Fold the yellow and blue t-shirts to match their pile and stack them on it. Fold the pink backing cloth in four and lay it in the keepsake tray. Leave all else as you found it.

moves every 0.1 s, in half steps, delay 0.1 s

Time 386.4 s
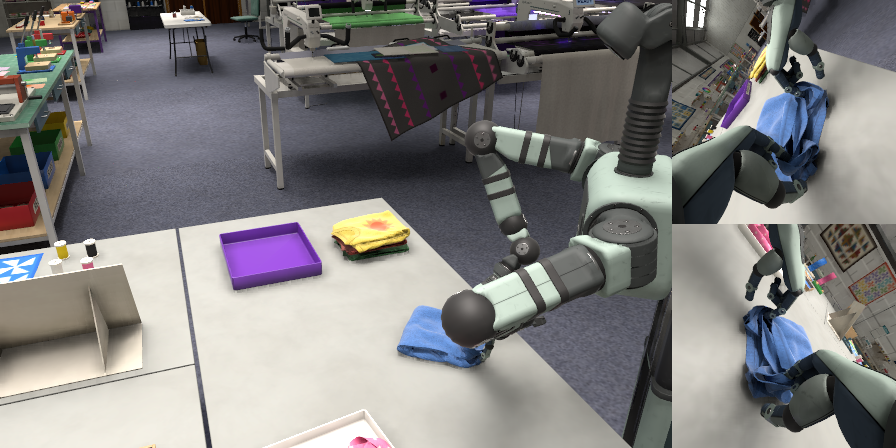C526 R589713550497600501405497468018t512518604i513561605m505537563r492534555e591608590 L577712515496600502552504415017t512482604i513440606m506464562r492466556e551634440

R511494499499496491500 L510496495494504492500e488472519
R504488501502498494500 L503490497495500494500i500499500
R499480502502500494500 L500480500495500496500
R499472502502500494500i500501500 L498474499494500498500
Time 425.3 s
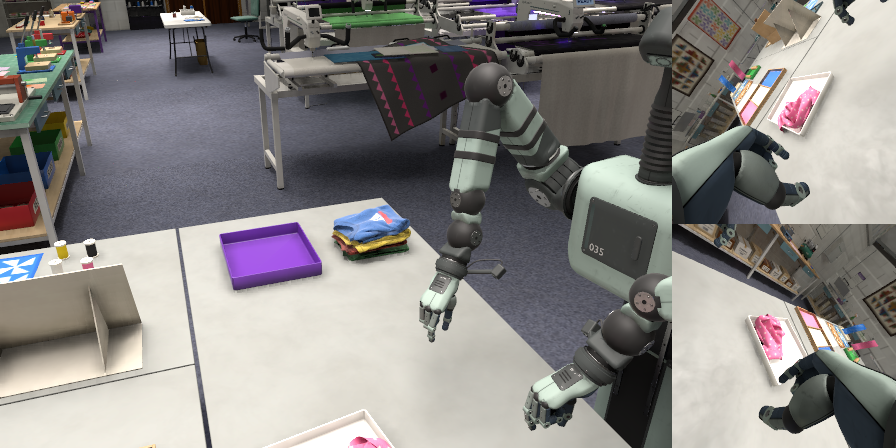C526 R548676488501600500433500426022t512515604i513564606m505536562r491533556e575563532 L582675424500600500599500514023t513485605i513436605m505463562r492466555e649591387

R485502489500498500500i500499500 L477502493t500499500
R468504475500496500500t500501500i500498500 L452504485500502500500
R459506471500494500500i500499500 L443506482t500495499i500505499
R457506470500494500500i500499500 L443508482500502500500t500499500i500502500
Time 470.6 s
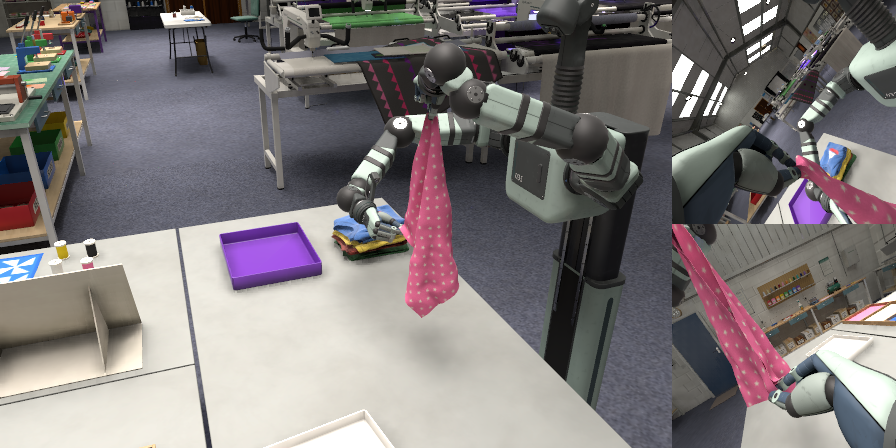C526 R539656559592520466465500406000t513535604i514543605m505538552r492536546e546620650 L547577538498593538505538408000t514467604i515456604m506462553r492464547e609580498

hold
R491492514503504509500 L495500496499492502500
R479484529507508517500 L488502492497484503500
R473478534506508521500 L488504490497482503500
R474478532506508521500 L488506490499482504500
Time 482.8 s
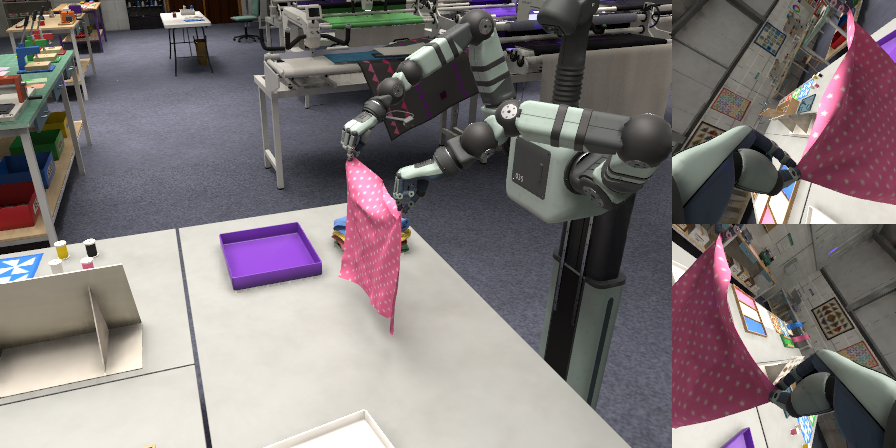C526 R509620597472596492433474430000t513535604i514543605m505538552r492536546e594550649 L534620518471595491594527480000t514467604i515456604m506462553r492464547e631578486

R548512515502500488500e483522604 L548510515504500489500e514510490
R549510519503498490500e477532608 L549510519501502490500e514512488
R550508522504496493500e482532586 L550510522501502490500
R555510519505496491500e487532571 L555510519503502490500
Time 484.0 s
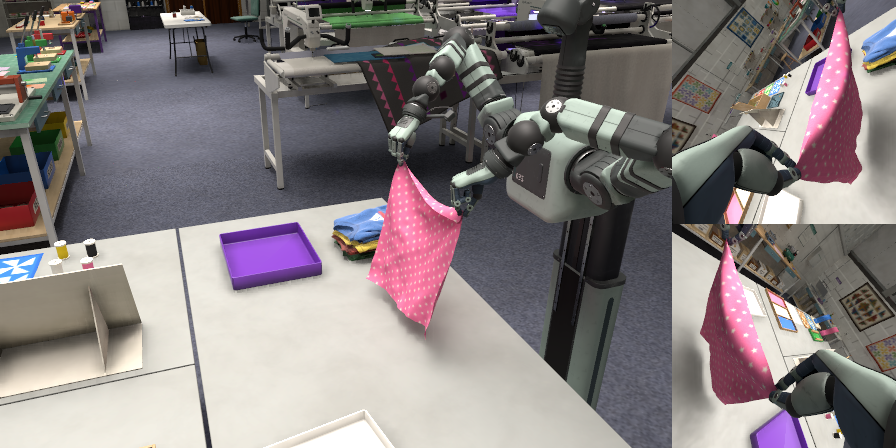C526 R542628608494600498433494426000t512536604i514543605m505538552r492536546e591566688 L566628528493600498597507476000t514467604i515456604m506462553r492464547e646581481

R523514507503498490500e484518510 L521514506503502490500
R513516506503498490500e484512504 L513514504503502490500
R508518502503498490500e482510499 L508516502502502492500
R504518501502498492500e478512495 L504520501502502492500
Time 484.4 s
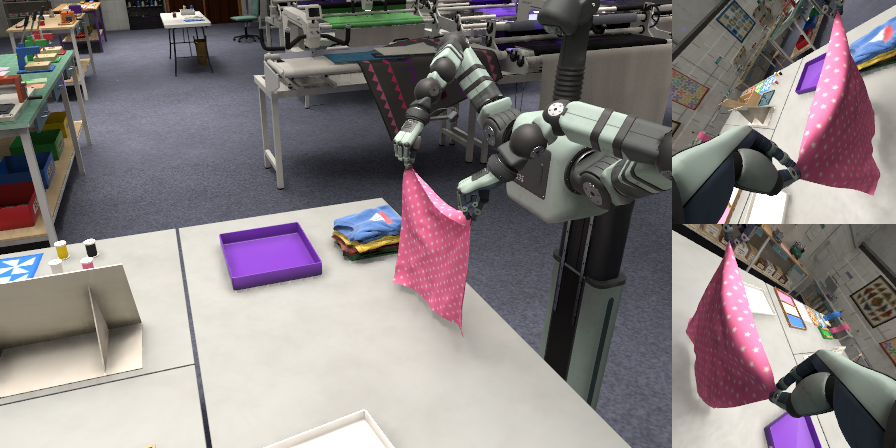C526 R546632609501600500434500425000t512536604i514543605m505538552r492536546e588569691 L570631529500600500597500475000t514467604i515456604m506462553r492464547e646582480

R502520501502500492500e478512495 L502522501502500492500
R500522500502500494500e478510495 L502520501502500492500
R500522500502500494500e478512495 L500520500502500492500
R500518500502500492500e479512494 L500518500502500494500
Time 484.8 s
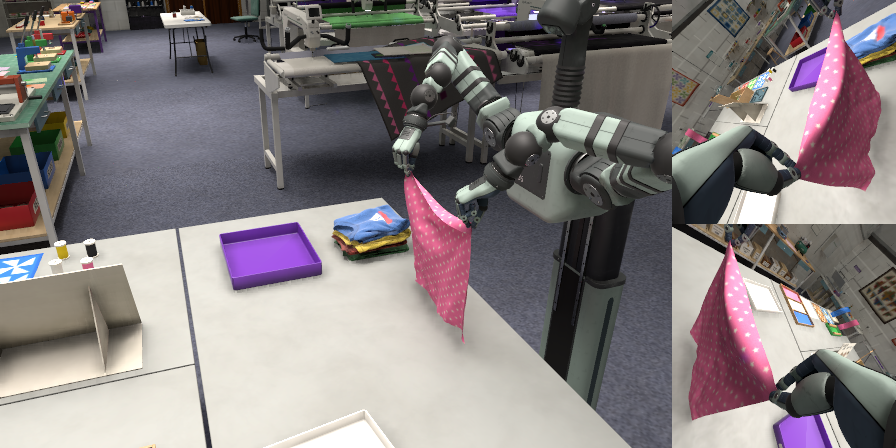C526 R546637609506600502435505425000t512536604i514543605m505538552r492536546e584572690 L570636529506600502596495474000t514467604i515456604m506462553r492464547e645583480

R498516499502502494500e482506490 L498516499501498496500
R494514498501504496500e486500490 L494512498499496496500
R489510496e487500488 L489510496
R482508497502504499500e486500485 L481510494501496498500
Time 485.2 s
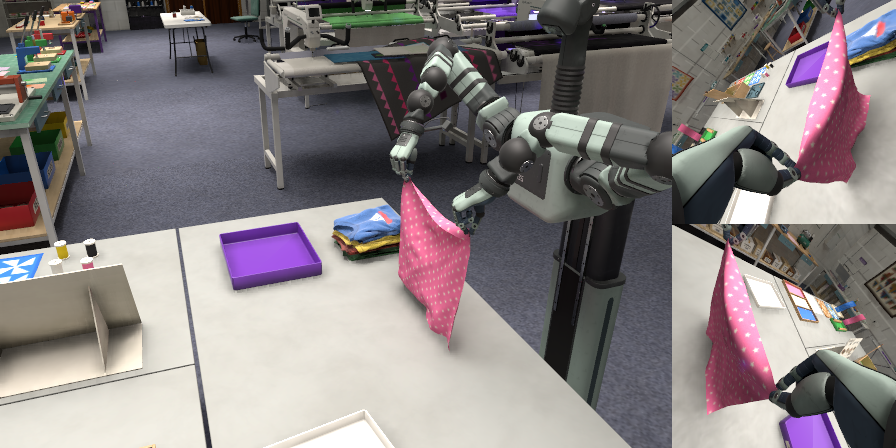C526 R545640608510599503433509426000t512536604i514543605m505538552r492536546e580573689 L569640529510599503597491476000t514467604i515456604m506462553r492464547e642583480

R476508495502504499500e483498480 L475510494501496498500
R472508489501504498500 L471508491501496498500
R467508490501504498500 L469508491501496498500e476490511
R467508492501504498500 L469508491501496498500
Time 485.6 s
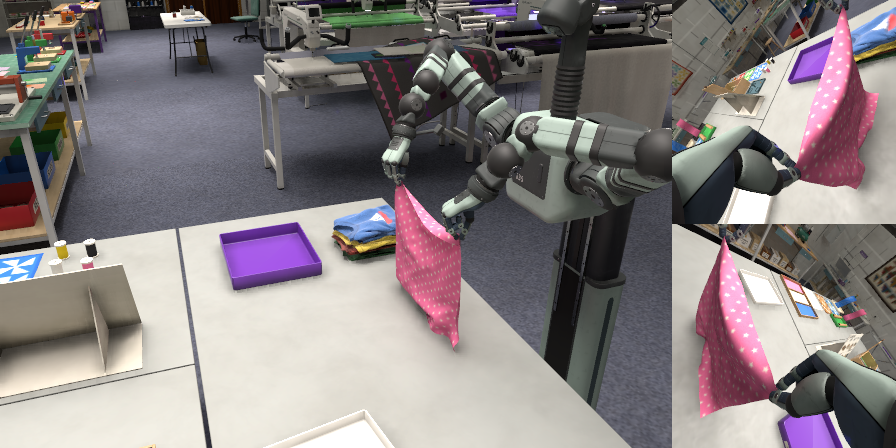C526 R539642606512599504432511428000t512536604i514543605m505538552r492536546e577573685 L563642527511599504597490478000t514467604i515456604m506462553r492464547e637583482

R469510493501502498500 L471510493501496498500
R469512491501502498500 L473512494
R469516491 L471514491500498500500
R471518491500502500500 L471520491
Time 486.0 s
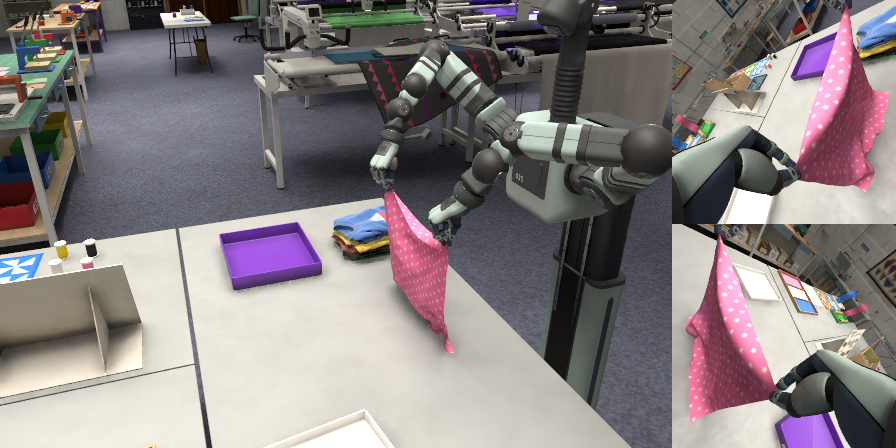C526 R531645604514599504430513429000t512536604i514543605m505538552r492536546e573573680 L556645525513599504597488480000t514467604i515456604m506462553r492464547e632582484

R471522491e482502476 L469524491
R471524491 L469524491
R471526491 L469526491500500500500
R471528491 L467528492
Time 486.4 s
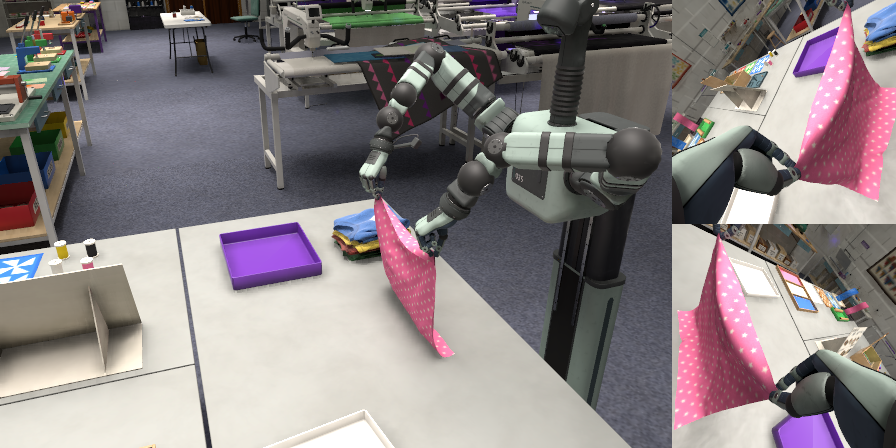C526 R524650602514599504430513430000t512536604i514543605m505538552r492536546e569574675 L549650522513599504597488481000t514467604i515456604m506462553r492464547e627583485

R469530491 L467530492
R470532489 L467530490
R469532491 L469530491
R471530493 L473530492
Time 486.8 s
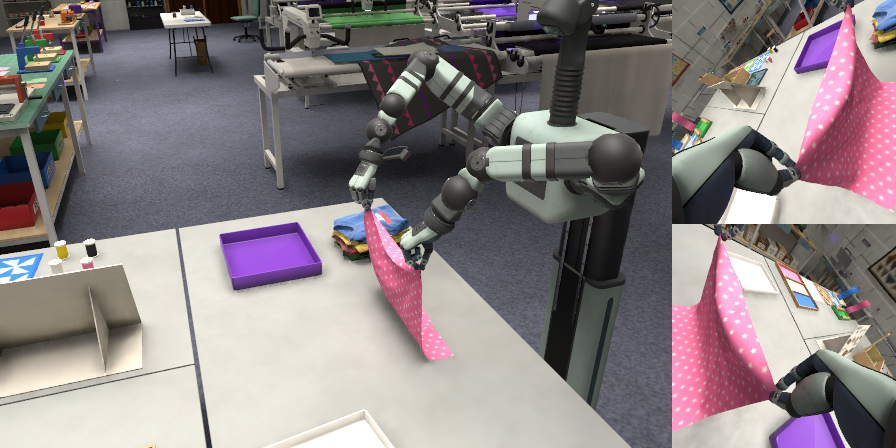C526 R517657600514599504430513430000t512536604i514543605m505538552r492536546e564578670 L541657520513599504597488481000t514467604i515456604m506462553r492464547e620586486

R473528494499500502500 L473528492
R473528492 L473526492499500502500
R473528492499500502500 L475526494
R475526492499500504500 L475526494499500504500
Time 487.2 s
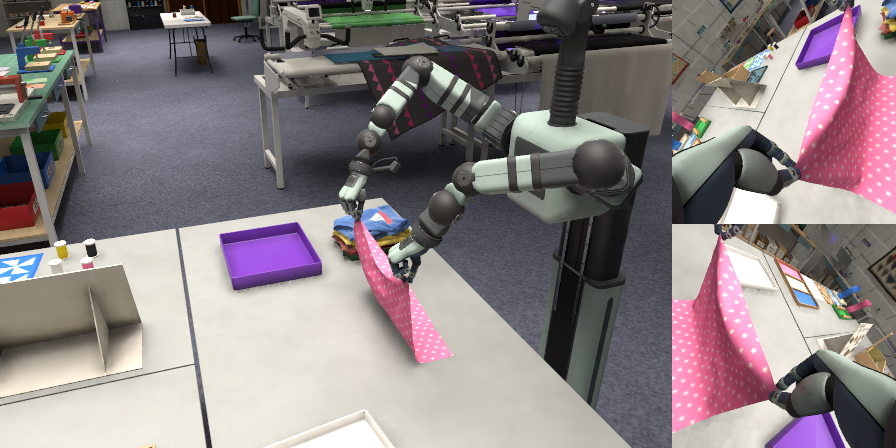C526 R510664598514599504430513430000t512536604i514543605m505538552r492536546e559582665 L535664518513599504597488481000t514467604i515456604m506462553r492464547e614589488

R475526494 L475526492
R475526494 L476526490
R477528493499500502500 L478526491499500502500
R479528494499500504500 L478526491499500504500
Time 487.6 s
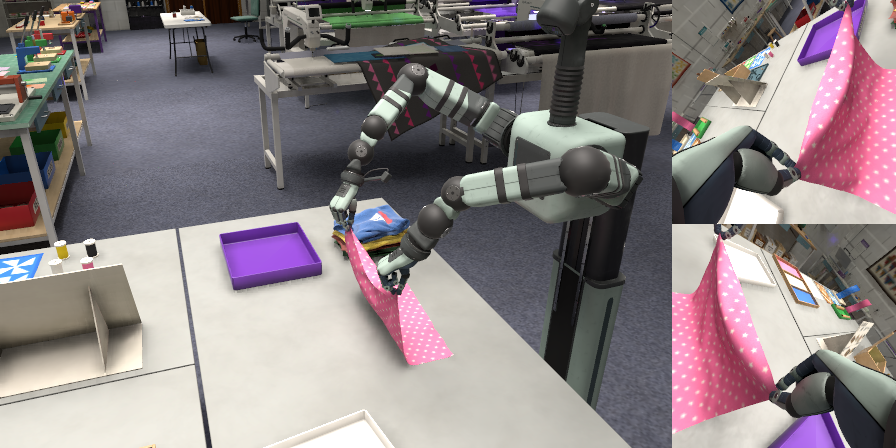C526 R504670596512599504430511430000t512536604i514543605m505538552r492536546e555586661 L528670516512599504598489481000t514467604i515456604m506462553r492464547e609592489

R476526495 L477526493
R476526495 L478526495499500502500
R477526493499500502500 L478526495499500502500
R478526495499500504500 L479526494499500504500
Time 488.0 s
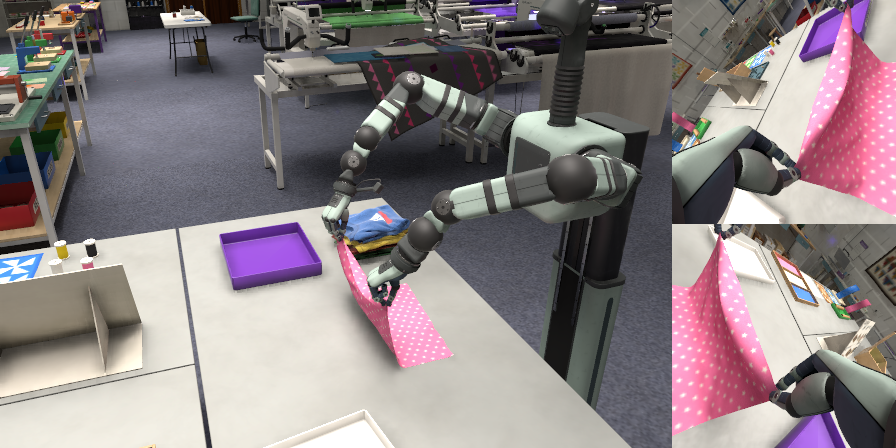C526 R499677594511599503430510430000t512536604i514543605m505538552r492536546e552591657 L523676514510599503598491481000t514467604i515456604m506462553r492464547e605596491

R479524494 L479526494
R477522493 L479526494
R477522493499500504500 L478524495499500504500
R479522494 L478524495
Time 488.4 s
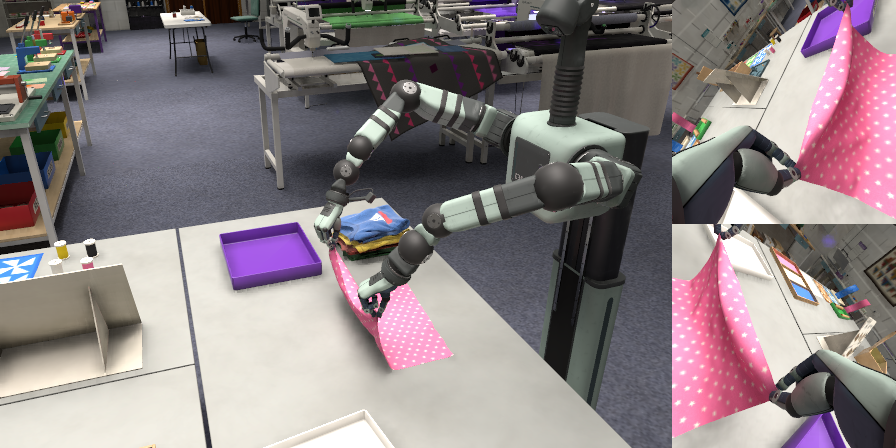C526 R493682592509600503430508429000t512536604i514543605m505538552r492536546e550596653 L518682513509600503598492481000t514467604i515456604m506462553r492464547e600601493

R479520494499500504500 L478522495499500504500
R479520494499500504500 L479522494498500506500
R480522496499502504500 L479520494
R480522496498502506500 L481520494499500504500
